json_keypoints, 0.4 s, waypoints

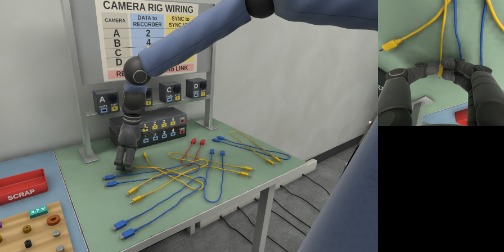R 849 102 809, 7 15 -99, -81 59 3, 3, tips 0 -15 159, 15 8 161, -15 12 160. Base. Camera 63 336 1296, 78 -50 -38, -53 -85 2
{"arm": {"points": [841.0, 84.6, 927.4, 858.2, 95.7, 808.6, 839.7, 109.2, 809.4], "thumb": [0.0, -15.0, 159.1], "index": [15.2, 8.4, 161.2], "middle": [-15.2, 12.4, 160.2]}, "base": [0.0, 0.0, 0.000]}

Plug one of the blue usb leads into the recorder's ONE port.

{"arm": {"points": [841.2, 84.9, 926.7, 866.9, 89.6, 807.5, 831.2, 115.5, 809.0], "thumb": [0.0, -24.0, 159.1], "index": [15.2, 21.8, 160.6], "middle": [-15.2, 22.4, 160.2]}, "base": [0.0, 0.1, 0.000]}
